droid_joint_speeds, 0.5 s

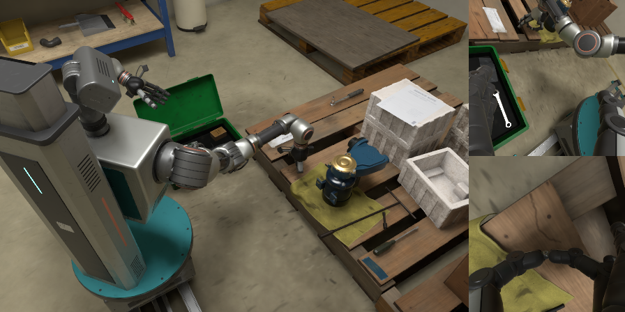R joints 45 -5 46 60 -32 -92 -57, 599 -477 158, 2 1 -100, 93 38 2, 5, tips 0 -13 128, 23 83 143, 0 9 130, -23 82 143. L joints 30 23 -10 128 91 -97 95, 487 96 488, -3 -86 -51, -87 -23 43, 126, tips 0 76 145, 23 -74 147, 0 -74 147, -23 -74 147. Torso joints 133. Base. Camera -511 -634 1399, 64 27 -72, 34 -94 -4

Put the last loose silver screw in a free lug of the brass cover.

[0.06, -0.04, 0.06, 0.08, -0.10, -0.08, 0.89, 1.00, 0.000, 0.000, 0.000, 0.000, 0.000, 0.000, 0.000, 0.000, 0.000, 0.000, 0.000, 0.000, 0.00, 0.00, 0.00, 0.00, 0.00, 0.00, 0.00, 0.00, 0.000, 0.000, 0.000, 0.000, 0.000, 0.000, 0.000, 0.000, 0.000, 0.000, 0.000, 0.000, 0.000, 0.000, 0.000, 0.000]
